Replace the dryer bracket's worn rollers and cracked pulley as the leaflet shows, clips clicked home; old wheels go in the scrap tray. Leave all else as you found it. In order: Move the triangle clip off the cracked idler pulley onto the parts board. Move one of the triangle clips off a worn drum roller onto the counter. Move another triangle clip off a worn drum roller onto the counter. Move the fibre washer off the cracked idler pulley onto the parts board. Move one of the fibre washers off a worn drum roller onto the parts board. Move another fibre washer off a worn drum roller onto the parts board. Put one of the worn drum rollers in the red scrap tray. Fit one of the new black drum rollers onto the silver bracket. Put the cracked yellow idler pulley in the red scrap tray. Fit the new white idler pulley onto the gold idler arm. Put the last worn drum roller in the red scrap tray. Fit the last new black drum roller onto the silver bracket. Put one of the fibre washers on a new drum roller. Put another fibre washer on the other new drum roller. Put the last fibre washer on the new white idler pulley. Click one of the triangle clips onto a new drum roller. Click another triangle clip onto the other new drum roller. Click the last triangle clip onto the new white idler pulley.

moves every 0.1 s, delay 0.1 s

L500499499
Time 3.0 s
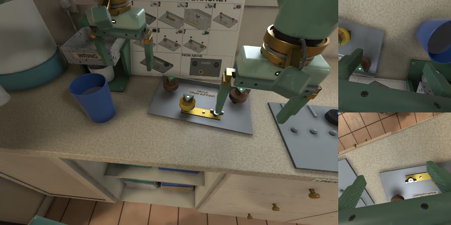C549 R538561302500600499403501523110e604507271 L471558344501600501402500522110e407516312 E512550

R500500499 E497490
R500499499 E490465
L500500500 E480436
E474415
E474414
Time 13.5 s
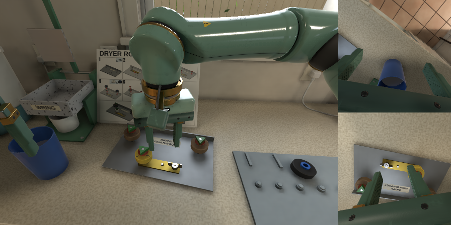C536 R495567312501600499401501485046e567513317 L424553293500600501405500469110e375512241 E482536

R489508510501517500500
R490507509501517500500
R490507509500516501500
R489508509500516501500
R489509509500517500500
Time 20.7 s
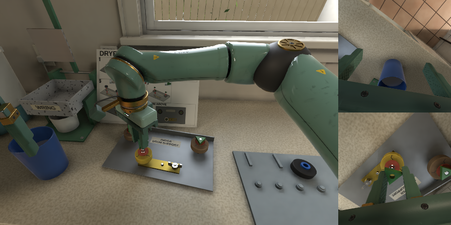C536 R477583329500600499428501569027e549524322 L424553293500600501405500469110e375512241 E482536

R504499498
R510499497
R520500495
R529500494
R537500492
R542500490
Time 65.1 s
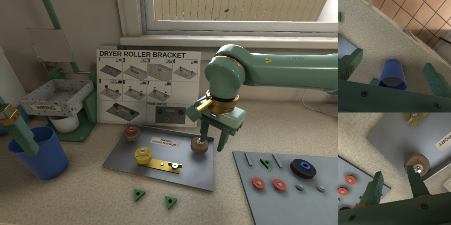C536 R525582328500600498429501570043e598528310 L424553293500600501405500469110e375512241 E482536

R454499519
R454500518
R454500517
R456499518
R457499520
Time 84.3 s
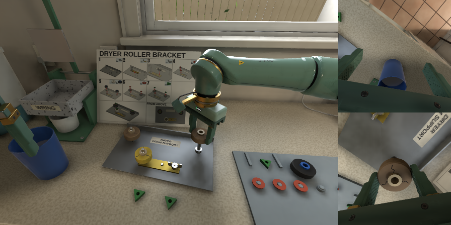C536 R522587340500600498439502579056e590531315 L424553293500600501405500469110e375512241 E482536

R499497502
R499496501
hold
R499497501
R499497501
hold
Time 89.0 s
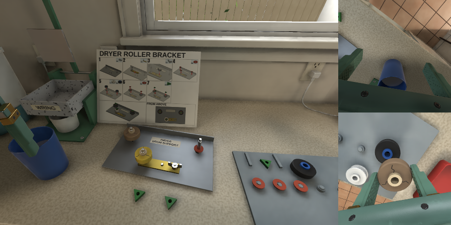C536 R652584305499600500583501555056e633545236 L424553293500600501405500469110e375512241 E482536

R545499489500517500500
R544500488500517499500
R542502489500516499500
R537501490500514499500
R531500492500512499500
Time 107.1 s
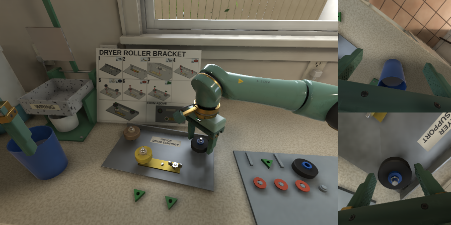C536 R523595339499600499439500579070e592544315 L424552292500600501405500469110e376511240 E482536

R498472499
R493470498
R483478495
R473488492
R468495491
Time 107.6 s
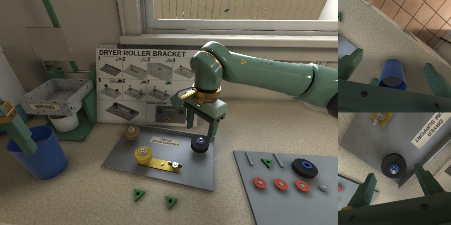C536 R519582338499600499439500579070e589537316 L424552292500600501405500469110e376511241 E482536

R467498493
R466500492
R466501491
R466501491
R466500492
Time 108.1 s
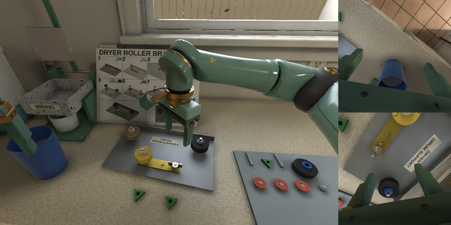C536 R502581334500600499439501579070e573536322 L424552292500600501405500469110e376511241 E482536

R466500491e467504504
R467500491
R468503491
R470507491
R480517494
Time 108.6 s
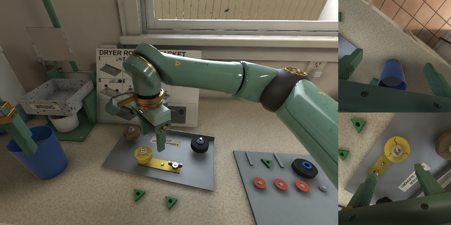C536 R484582330500600499439501579070e556538324 L424552293500600501405500469110e376511241 E482536

R491526498
R498527499
R499522499
R500516498
R501511498
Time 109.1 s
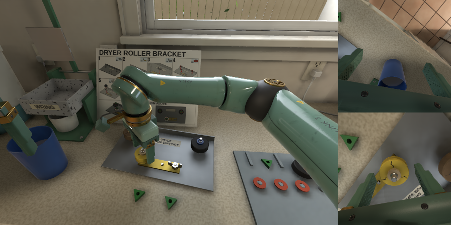C536 R478593328500600499439500579070e551544323 L424552292500600501405500469110e376511241 E482536

hold
R501501500
hold
hold
R500499499500500500460
R500499499500500500460
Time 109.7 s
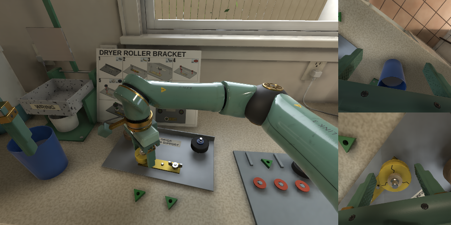C536 R479596328499600499439500579070e552546323 L424552293500600501405500469110e376511241 E482536

R500499499500500500460
R501500499500500500490
R501500499500500500490
R500500499500500500490
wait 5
R500499499
R500498499
R500496499
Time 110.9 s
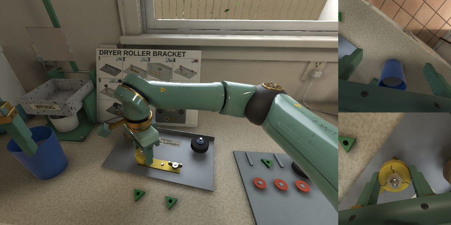C536 R478596328499600499439500579050e551546323 L424552292500600501405500469110e376511241 E482536

R500493499
R500491500
R500490500
R500489500
R500490500
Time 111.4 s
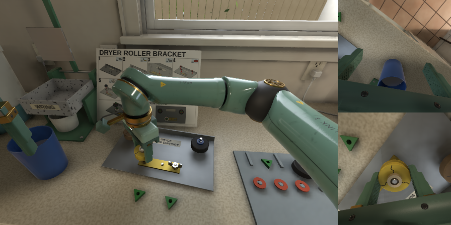C536 R478593328499600499439500579050e551544324 L424552293500600501405500469110e376511241 E482536

R501489500
R501489499e499497500
R501491499
R500493499
R500495500
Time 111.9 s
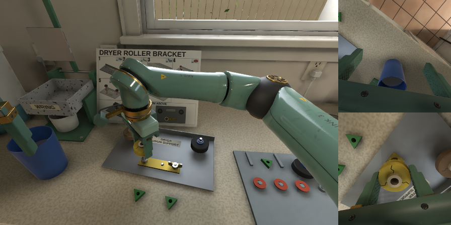C536 R479588328499600499439500579050e551542324 L424552293500600501405500469110e376511241 E482536

R499496500
hold
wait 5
R500499500
R499499501
hold
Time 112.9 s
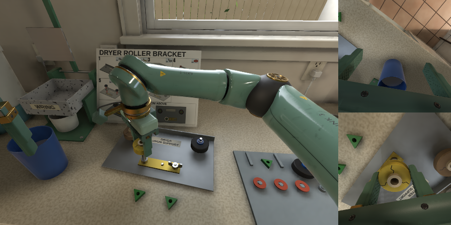C536 R478587328499600499439500579050e551541324 L424552293500600501405500469110e376511241 E482536

R499500501
R499500501500500500500
R499499501
R498498501
hold
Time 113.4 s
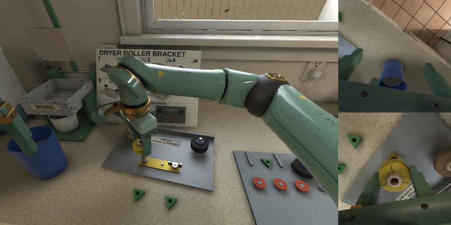C536 R478587329500600498439501579050e550540324 L424552293500600501405500469110e376511241 E482536

R498497501
hold
R498496500
hold
hold
R499498500
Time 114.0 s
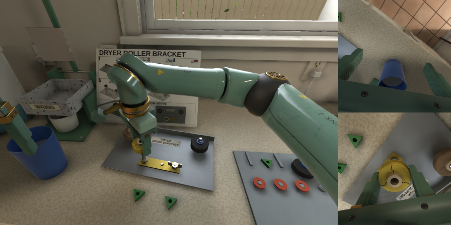C536 R478586328500600499439501579050e550540324 L424552293500600501405500469110e375511241 E482536

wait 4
R498498501
hold
hold
R499498501
R499497501
hold
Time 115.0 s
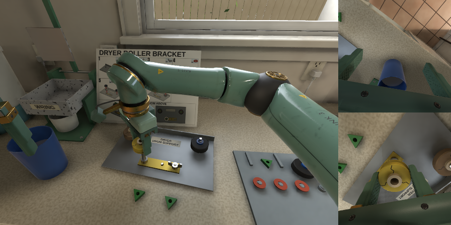C536 R478586329500600499439501579050e550540324 L424552293500600501405500469110e375511241 E482536

hold
R500499500
hold
hold
hold
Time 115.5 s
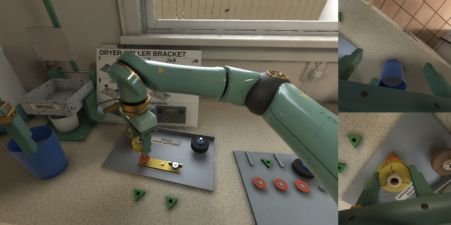C536 R478585329500600499439500579050e550539323 L424552293500600501405500469110e376511241 E482536

R500494500
R503489500
R514489498500503500500
R527492496500507500500
R539496494500511500500
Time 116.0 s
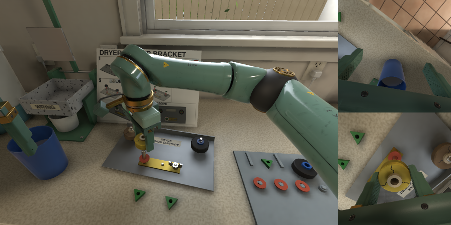C536 R482582329499600499441500581050e552537324 L424552293500600501405501469110e376511241 E482536

R546499492500513500500
R549501491499513500500
R549502492499513499500e546509492
R551502492499514499500
R552500492500514499500
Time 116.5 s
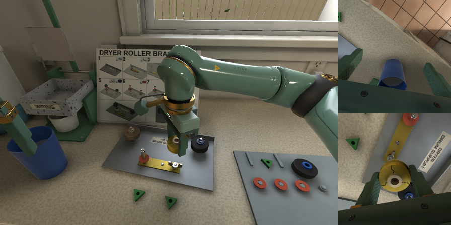C536 R505582325499600499461500592050e575540321 L424552292500600501405501469110e376511241 E482536

R552498492500513499500
R552498491499513499500
R552498491499514499500
R552499491499514500500
R552499491500514500500
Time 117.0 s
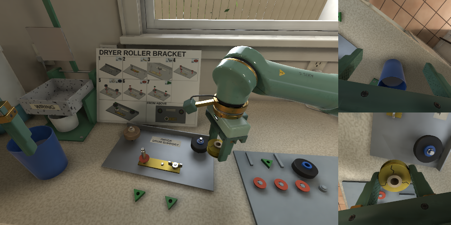C536 R532581321499600499485500599050e600541310 L424552292500600501405501469110e376511240 E482536

R552500491500514499500
R551501490499513499500
R551501491499513499500
R552500492500514499500
R552500491500514499500
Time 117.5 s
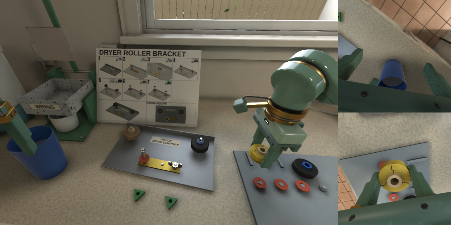C536 R559581316499600499509501600050e622541287 L424552292500600501405501469110e376511240 E482536

R551501491500514500500
R549501492500514500500
R549500494500515499500
R551499496500516499500
R553500495500517499500e505497459
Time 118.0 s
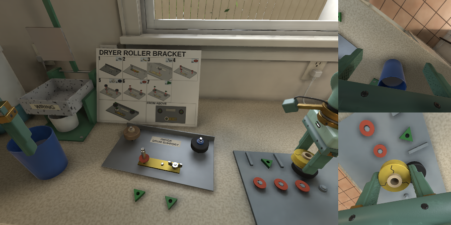C536 R585582312498600500535501594050e633538260 L424552292500600501405501469110e376511241 E482536

R554501494500518500500
R553501495500518500500
R552501497500518499500e500497475
R550501497500518499500
R550501497500518499500
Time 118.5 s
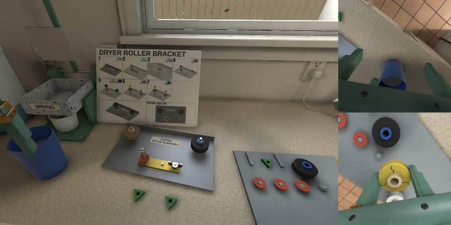C536 R613583310498600500563501578050e634537241 L424552293500600501405500469110e376512241 E482536

R550501496500518499500e499499488
R550501496500518499500
R549502497500517499500
R550503498500517499500e500500501
R551503498500518499500
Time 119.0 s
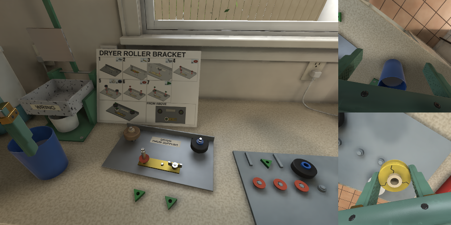C536 R639584308498600500584501554050e633536236 L424552293500600501405500469110e375512241 E482536

R553502498500518499500
R553502498500518499500e501501512
R552502498500518499500
R552502497500518499500
R552501496500517499500
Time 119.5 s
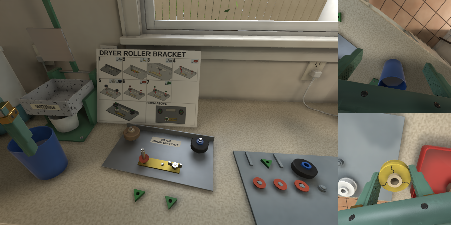C536 R666585307498600500597502524050e634536241 L424552293500600501405500469110e375512241 E482536

R553500496500517499500
R551500497500517499500e496505542
R539508498500514498500
R527516498500510498500
R514516499500505499500
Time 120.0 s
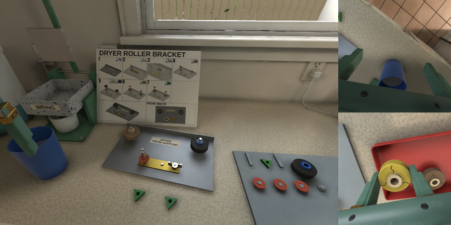C536 R690588304499600501600501496050e633537259 L424552293500600501405500469110e375512241 E482536

R505512500
R500506501
hold
hold
hold
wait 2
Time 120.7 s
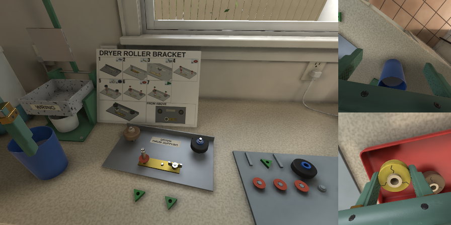C536 R693592304499600501600501493050e632539264 L424552293500600501405500469110e375512241 E482536

hold
R500499501
hold
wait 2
R500502499
R499505499
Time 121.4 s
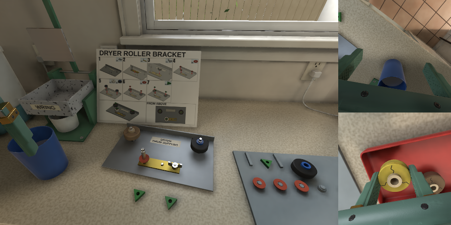C536 R693592305499600501600501493050e632539265 L424552293500600501405500469110e375512241 E482536

R499511500
R500516500
R500517500
R500515500
R500511500
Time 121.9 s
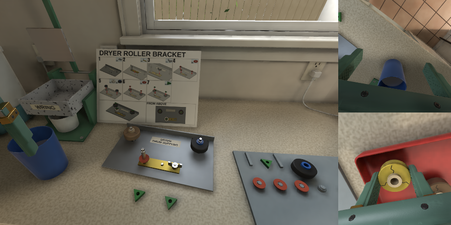C536 R692600305499600501600501493050e632541264 L424552293500600501405500469110e375512241 E482536

R500507500
R500503499
hold
hold
hold
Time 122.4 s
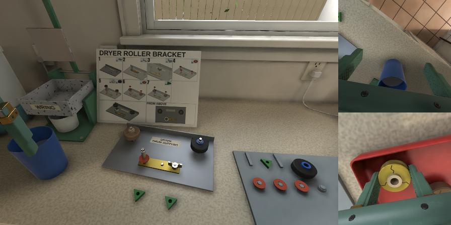C536 R692602305499600501600501493050e632542265 L424552293500600501405500469110e375512241 E482536

R500500500500500500514
R500500500500500500508
hold
hold
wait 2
R500494499
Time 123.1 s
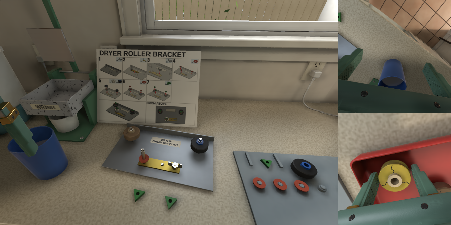C536 R692603305499600501600501493058e632542265 L424552293500600501405500469110e375512241 E482536

R500488499
R499478499
R498472500
R499475500
R500484499
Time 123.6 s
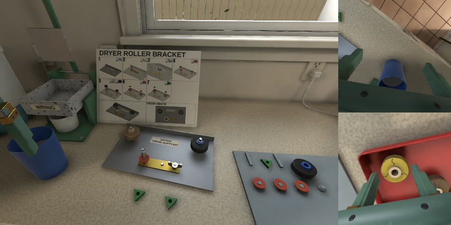C536 R692594305499600501600501493058e632539263 L424552293500600501405500469110e375512241 E482536

R500493499
hold
hold
hold
hold
R497498499500499499510
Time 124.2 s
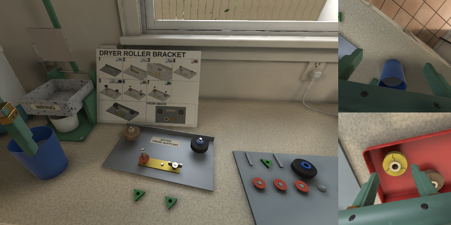C536 R692590304499600501600501493058e632538263 L424552293500600501405500469110e375512241 E482536

R492498497500498499500
R484497494500495500500e505500470
R476496492500492501500
R468494489500490501500
R461494486500488501500
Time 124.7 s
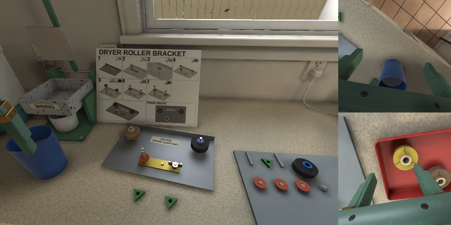C536 R685588302500600501600500501068e634537251 L424551292500600501405500469110e376511240 E482536

R459496485500487501500e498498458
R460497487500486501500
R461498488500485501500
R461499489500484501500e495500473
R460500488500483501500
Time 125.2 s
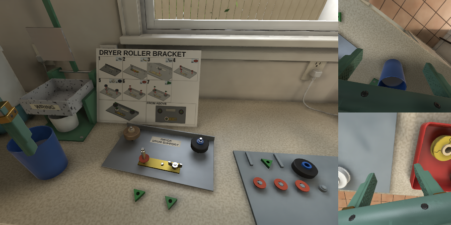C536 R664587295500600501597500526068e632535231 L424552292500600501405500469110e376511241 E482536

R459500488500483501500
R460501487500483501500e494501479
R462502488499484501500
R462501489499484501500
R462501490500484501500e494501486
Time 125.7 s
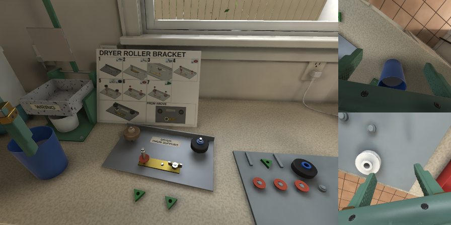C536 R643588290500600501585500553068e629536219 L424552293500600501405500469110e375512241 E482536

R468504491500486501500
R476508493500489501500
R488509496
R496509498
R500506499
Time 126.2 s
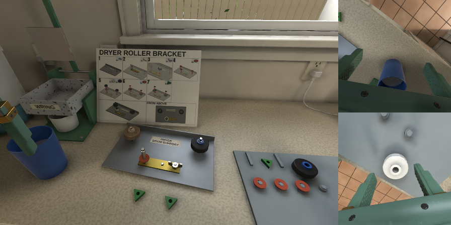C536 R631591286499600501574500568068e627536213 L424552292500600501405500469110e376511241 E482536

hold
hold
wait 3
R501499500
hold
hold
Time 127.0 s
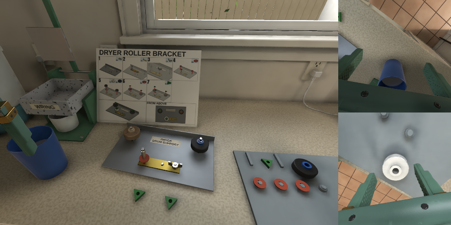C536 R631592286499600501574500568068e627537213 L424552292500600501405500469110e376511241 E482536

R500500499
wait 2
R500502500
R500505500e501505501
R500510500
R500514500
R500516500
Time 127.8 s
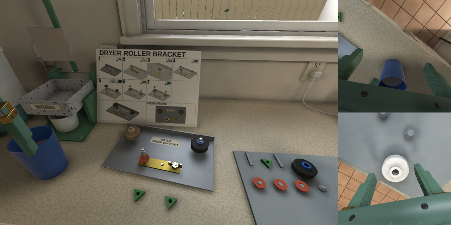C536 R631595286499600501574500568068e627539213 L424552293500600501405500469110e375512241 E482536

R500515501
R500511501
R500507500
hold
hold
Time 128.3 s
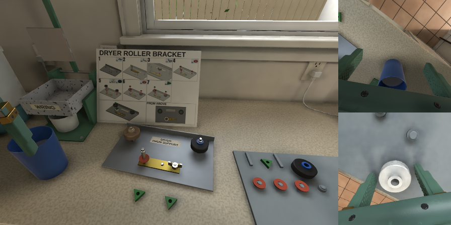C536 R631602287499600500574500568068e627541214 L424552293500600501405500469110e375512241 E482536

hold
R500500499500500500460
R500500499500500500460e499503500
R500499499500500500460
R500499500500500500490
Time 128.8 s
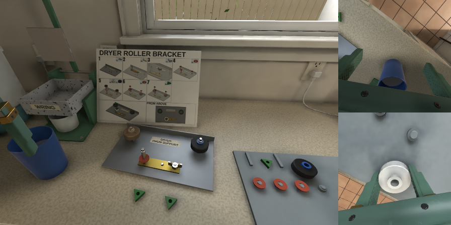C536 R631602286499600501574500568050e627541213 L424552293500600501405500469110e376511241 E482536

R500500500500500500490
R500500499500500500490
hold
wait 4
R500495500
R501488500
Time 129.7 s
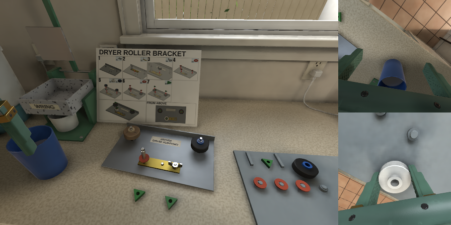C536 R631601286499600501574500568050e627541213 L424551292500600501405500469110e376511240 E482536

R500479499
R498474500500499500500e500491501
R486474506500495500500
R474479513500490500500
R465487518499487500500
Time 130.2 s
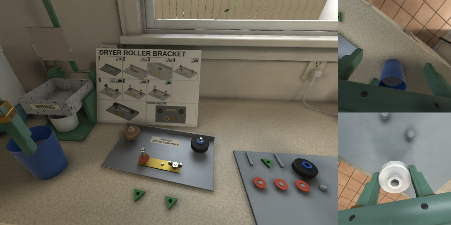C536 R629591287499600501572500570050e627537214 L424551292500600501405500469110e376511241 E482536

R462493520499486501500e510500527
R459496520500485501500
R459495520501485500500
R457494519500486500500
R456494518500486501500e506505541
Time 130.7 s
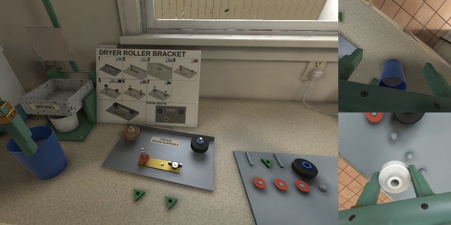C536 R609587297500600500552500586050e632536228 L424552292500600501405500469110e375511241 E482536

R457496518500485501500
R459496519500485501500
R458495520500485501500
R458495520500486501500
R457494520501486500500
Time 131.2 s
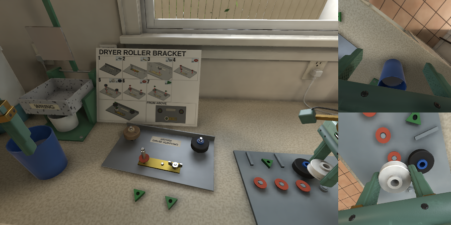C536 R587584307499600499528501596050e634537252 L424551292500600501405500469110e376511240 E482536

R457494517501487500500
R457496512500488500500
R456498509500488501500
R456499507500489501500e477503545
R455499506500489501500
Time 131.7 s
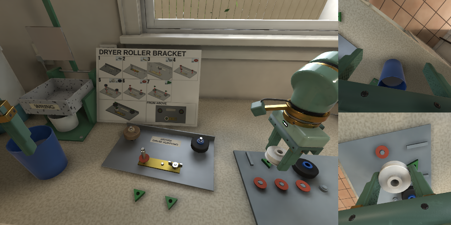C536 R564582315500600499504501600050e626540280 L424551292500600501405500469110e376511240 E482536

R454500507500489500500
R453501507500489500500
R454499507501489501500
R454497506501489501500
R454498506500490501500
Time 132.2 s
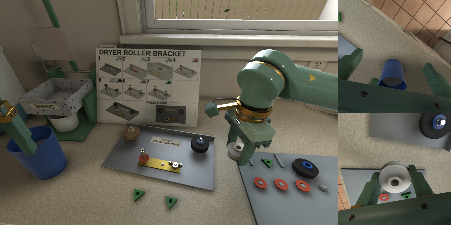C536 R539582319500600499484501599050e609542303 L424551292500600501405500469110e376511240 E482536

R453499506500490501500
R453499506500489501500
R454498505501489501500
R454497504501489501500
R452496505500489501500
